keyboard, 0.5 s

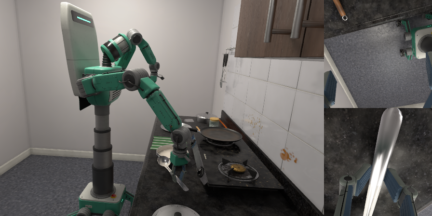R 102 556 905, 1 100 0, -91 0 -41, 21. L -63 302 1924, 0 100 0, -8 0 -100, 116. Base. Camera 612, 1 23 97, 100 -5 0

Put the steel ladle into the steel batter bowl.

R> r42 w1 x21
